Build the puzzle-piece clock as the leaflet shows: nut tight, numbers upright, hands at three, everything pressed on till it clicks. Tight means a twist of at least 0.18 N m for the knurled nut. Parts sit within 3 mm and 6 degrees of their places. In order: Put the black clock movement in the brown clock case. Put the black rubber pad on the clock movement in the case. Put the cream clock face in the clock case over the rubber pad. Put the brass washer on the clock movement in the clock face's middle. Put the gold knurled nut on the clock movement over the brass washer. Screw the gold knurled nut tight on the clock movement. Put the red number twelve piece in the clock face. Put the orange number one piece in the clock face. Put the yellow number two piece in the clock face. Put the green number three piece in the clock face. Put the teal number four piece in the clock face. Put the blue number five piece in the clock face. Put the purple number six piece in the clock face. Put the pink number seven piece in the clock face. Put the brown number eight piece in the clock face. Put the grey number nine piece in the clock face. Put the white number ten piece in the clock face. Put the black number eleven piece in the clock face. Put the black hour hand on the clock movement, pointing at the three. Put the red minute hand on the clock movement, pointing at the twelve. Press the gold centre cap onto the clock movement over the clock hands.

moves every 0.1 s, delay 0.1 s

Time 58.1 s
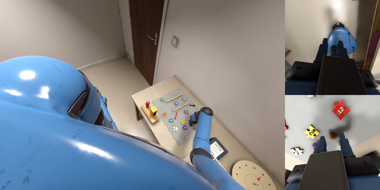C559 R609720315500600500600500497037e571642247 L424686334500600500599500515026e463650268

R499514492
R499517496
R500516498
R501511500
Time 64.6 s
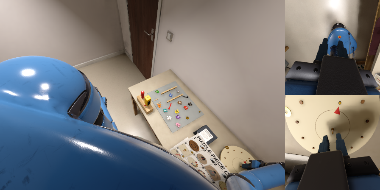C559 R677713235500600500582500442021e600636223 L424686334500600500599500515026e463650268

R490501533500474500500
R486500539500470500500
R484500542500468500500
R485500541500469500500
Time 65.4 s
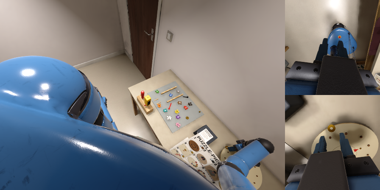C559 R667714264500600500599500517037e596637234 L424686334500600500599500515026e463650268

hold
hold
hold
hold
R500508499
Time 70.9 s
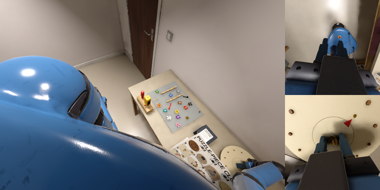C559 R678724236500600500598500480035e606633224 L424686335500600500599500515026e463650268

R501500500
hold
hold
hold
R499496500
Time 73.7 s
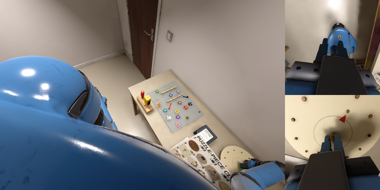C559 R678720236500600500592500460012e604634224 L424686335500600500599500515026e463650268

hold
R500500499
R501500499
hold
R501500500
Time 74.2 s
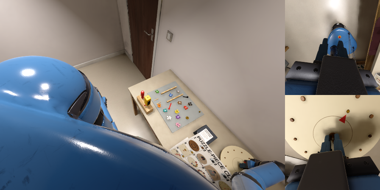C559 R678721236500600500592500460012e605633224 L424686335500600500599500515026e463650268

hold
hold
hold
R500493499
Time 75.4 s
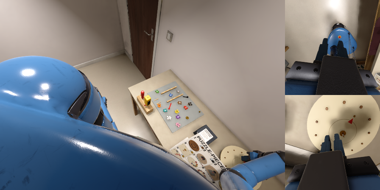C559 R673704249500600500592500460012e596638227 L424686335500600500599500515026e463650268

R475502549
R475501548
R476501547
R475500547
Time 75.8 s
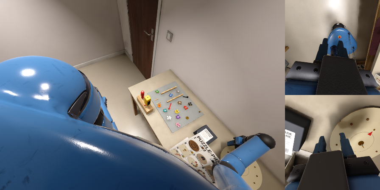C559 R662705271500600499592500460039e591640234 L424686335500600500599500515026e463650268

R474499546
R470499543
R466499540
R463499537
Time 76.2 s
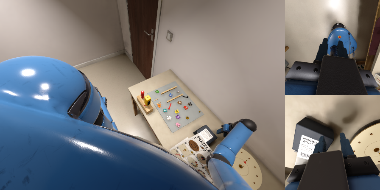C559 R649705291500600499592500460039e587639241 L424686335500600500599500515026e462650268

R460500536
R459500535
R459499535
R459498535
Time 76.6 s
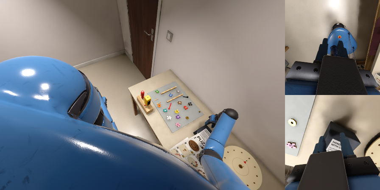C559 R631705307500600500592500460039e580640246 L424686335500600500599500515026e463650268

R459499534
R460500533
R461501531
R468502526
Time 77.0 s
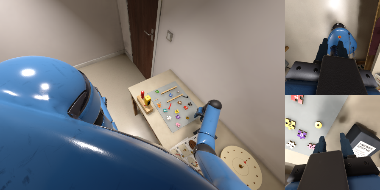C559 R613705322500600500592500460039e575640252 L424686335500600500599500515026e463650268

R478505519
R488514510
R496523504
R500527501
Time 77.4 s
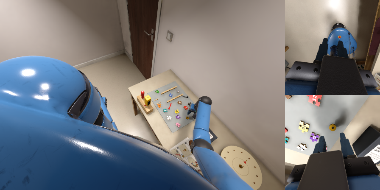C559 R605710329500600500592500460039e572638258 L424686335500600500599500515026e463650268

R501527500
R501520500
R500512500
hold
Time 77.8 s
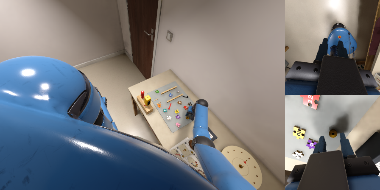C559 R605720330500600500592500460039e573635261 L424686335500600500599500515026e462650268

R500501500
hold
hold
R499507498
R498516496
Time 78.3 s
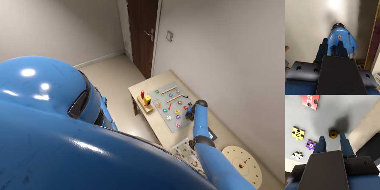C559 R605721330500600500592500460039e574635261 L424686335500600500599500515026e463650268

R499518497
R500516499
R501510499
R501504500500500500484
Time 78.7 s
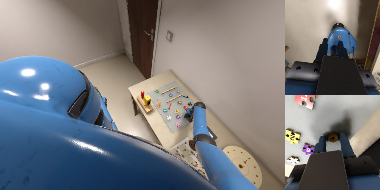C559 R605728328500600500592500460039e575633264 L424686335500600500599500515026e463650268

R500501500
R500501499
hold
hold
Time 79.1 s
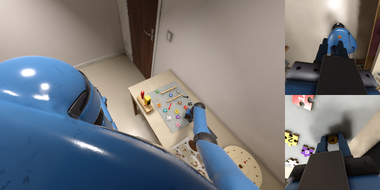C559 R605729328500600500592500460026e576632265 L424686335500600500599500515026e463650268

hold
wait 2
R500493500
R500483500
R500470500
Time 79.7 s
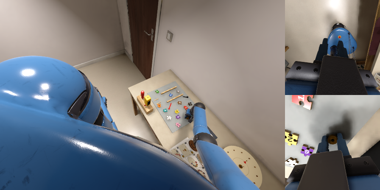C559 R605728328500600500592500460026e575633264 L424686334500600500599500515026e463650268

R501460498
R504456495500498500500
R509459492500495500500
R520472484500489500500
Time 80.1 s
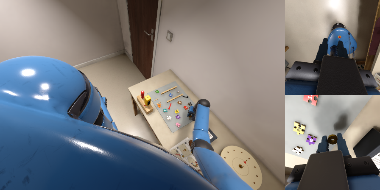C559 R606712327500600500592500461026e572638256 L424686335500600500599500515026e463650268

R531485475500482500500
R538494469500478500500
R541500467499476500500
R543501466499476500500
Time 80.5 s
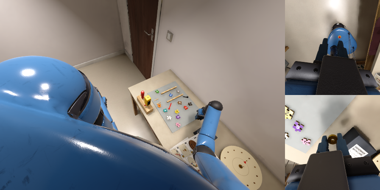C559 R618704317500600501599500485026e575641249 L424686334500600500599500515026e463650268

R545500466500476500500
R544499466500476499500
R542500465500475499500
R541501464500475499500
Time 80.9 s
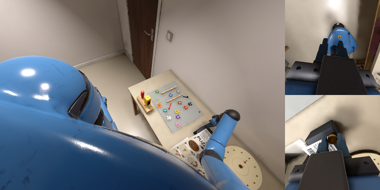C559 R637705302499600500598500522026e581640245 L424686335500600500599500515026e463650268

R538501463500476499500
R533500458500475500500
R529499453499475500500
R525499452499476499500
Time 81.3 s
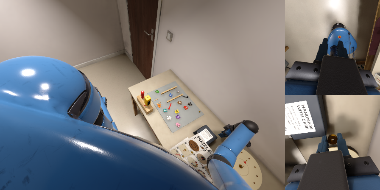C559 R654705285499600501582500557026e588640239 L424686335500600500599500515026e462650268

R523499451500476499500
R522500451500475500500
R522501452500475500500
R524500451500475499500
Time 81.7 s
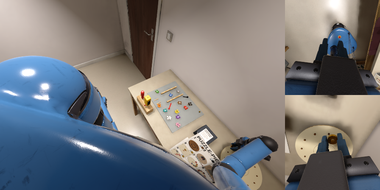C559 R665705263499600500555500583026e591640232 L424686335500600500599500515026e463650268

R524500451499476499500
R522501456499478500500
R519503464500482500500
R512511477500489500500
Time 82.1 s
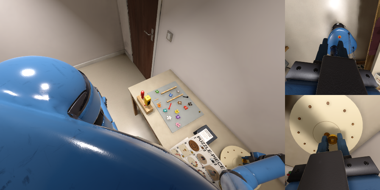C559 R675705242500600500522500598026e597638225 L424686335500600500599500515026e463650268

R506518489499494499500
R502518496
R501513499
R500507500
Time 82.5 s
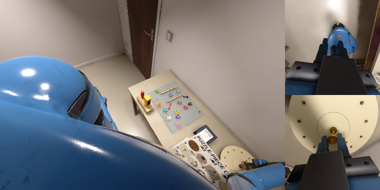C559 R678712235500600500511500599026e601636223 L424686335500600500599500515026e462650268

hold
hold
hold
hold
hold
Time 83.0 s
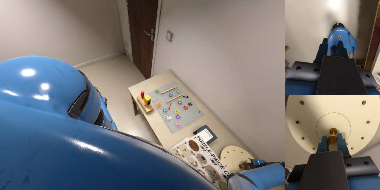C559 R678714235500600500511500599026e602636223 L424686335500600500599500515026e463650268

hold
R499500501
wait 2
R500499499
R500500500
R500504501
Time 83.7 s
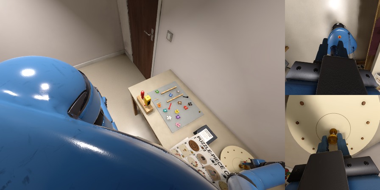C559 R678714235500600500511500599026e601636223 L424686335500600500599500515026e463650268

R500509502
R499513501
R499514500
R500512500
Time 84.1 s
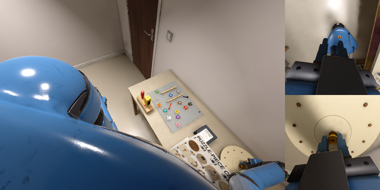C559 R678719236500600500511500599026e603635224 L424686335500600500599500515026e463650268

R500509500
R500505500
R500503500
R500501500
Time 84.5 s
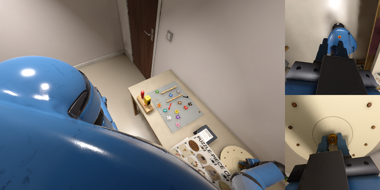C559 R678722236500600500511500599026e604634224 L424686335500600500599500515026e463650268

hold
hold
R500501500501522501500
R500501500501543500500
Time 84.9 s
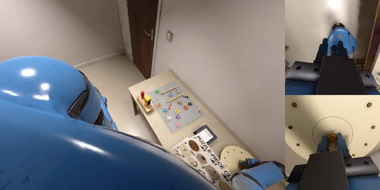C559 R678722236500600500515500599026e605633224 L424686335500600500599500515026e463650268

R501501500500550500500
R501501499500551500500
R501501499500551500500
R502501499500550500500
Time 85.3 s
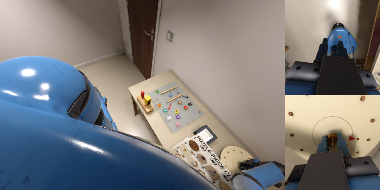C559 R678722236500600501579500561026e605633224 L424686335500600500599500515026e463650268

R501501499500550500500
R501502499500551500500
R501502498500551500500
R501502498500551500500
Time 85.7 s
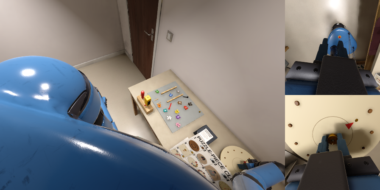C559 R679722236500600501599500489026e606633224 L424686335500600500599500515026e463650268

R501502498500551500500
R501502498500550500500
R501502497500550500500
R500501497500551500500
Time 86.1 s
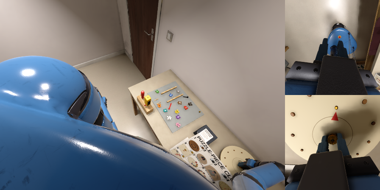C559 R679722235501600501564500423026e606633224 L424686334500600500599500515026e463650268

R500501497499551500500
R500501498500550501500
R499501498500550500500
R499501498499551500500
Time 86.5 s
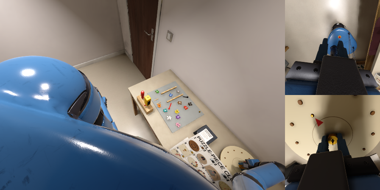C559 R679722235500600500492500400026e605633224 L424686334500600500599500515026e463650268

R499501498500551500500
R498501498500551500500
R498501498500551501500
R498501498500550501500
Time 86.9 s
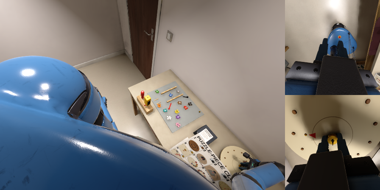C559 R678722235501600500425500434026e605634224 L424686334500600500599500515026e463650268

R498501499500551500500
R498500499499551500500
R498500499500550501500
R499500500500550501500
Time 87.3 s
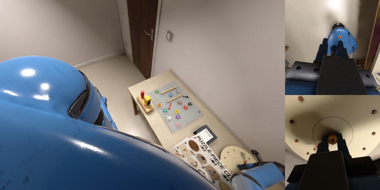C559 R678722235500600500400500506026e604634224 L424686335500600500599500515026e462650268

R499500500500551501500
R499500500500551500500
R499500500500550500500
R499500501500546500500
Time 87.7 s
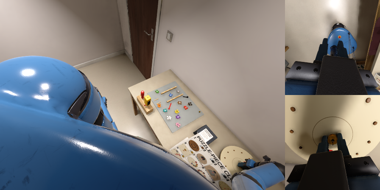C559 R678722235500600500433500574026e605633224 L424686335500600500599500515026e463650268

R500500501500529500500
hold
R500500500
R500500500500500500500
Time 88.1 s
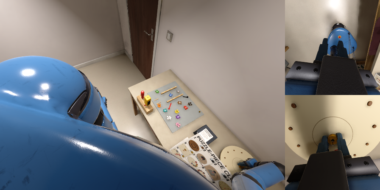C559 R678722235500600500462500593026e605633224 L424686335500600500599500515026e463650268

R500500500500500500508
hold
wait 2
R500500500500496500500
R500499500500478500500
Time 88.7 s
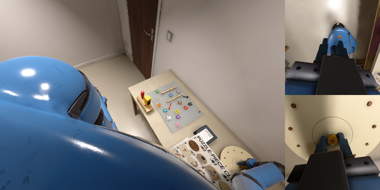C559 R678722235500600500462500593034e605633224 L424686335500600500599500515026e463650268

R501498499500458500500
R501499499500450500500
R500499500500448500500
R500499501500448500500
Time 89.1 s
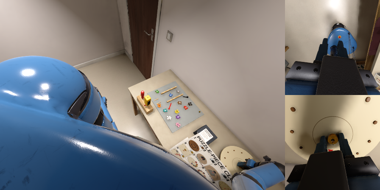C559 R678722235500600500420500561034e605633224 L424686335500600500599500515026e463650268

R500500500500448500500
R500500500500448500500
R500500500500448500500
R500500500500448500500
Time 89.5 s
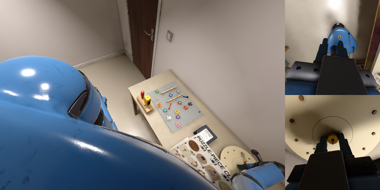C559 R678722235500600500401500485034e605633224 L424686335500600500599500515026e463650268

R500500500500448500500
R500500500500448500500
R500500500500448500500
R500500500500448500500
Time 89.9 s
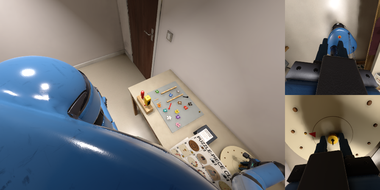C559 R678722235500600500442500418034e605633224 L424686335500600500599500515026e463650268

R500500499500448500500
R500499499500448500500
R500499500500448500500
R500500500500448500500
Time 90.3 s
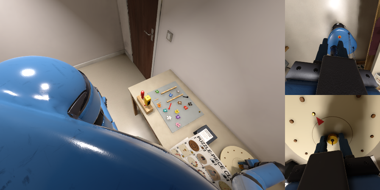C559 R678722235500600500519500402034e605633224 L424686335500600500599500515026e463650268

R500500500500448500500
R500499500500448500500
R500499500500449500500
R500500500500449500500
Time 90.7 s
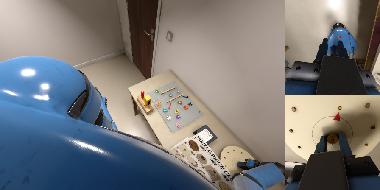C559 R678722235500600500584500445034e605633224 L424686335500600500599500515026e463650268

R500500500500448500500
R500500500500447499500
R500500500500448499500
R500500500500448500500
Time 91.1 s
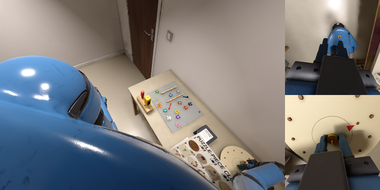C559 R678722235500600500598500522034e605633224 L424686335500600500599500515026e463650268

R500499500500452500500
R500500499500470500500
hold
hold
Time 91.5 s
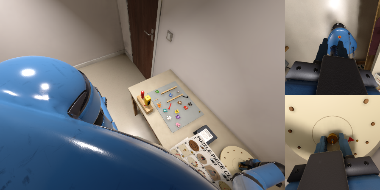C559 R678722235500600500564500577034e605633224 L424686335500600500599500515026e463650268

hold
R499499500500500500489
hold
R500500500
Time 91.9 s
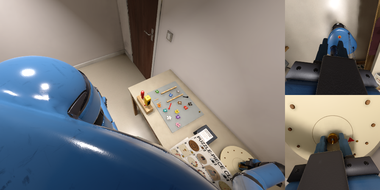C559 R678722235500600500563500578034e605633224 L424686335500600500599500515026e463650268

hold
hold
hold
R500500500500512500500
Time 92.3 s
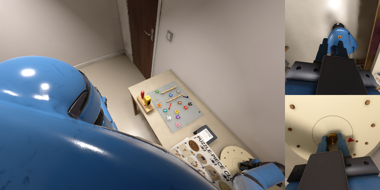C559 R678722235500600500563500578026e605633224 L424686335500600500599500515026e463650268

R500500500500533500500
R500500500500548500500
R500500500500552500500
R500500500500552500500
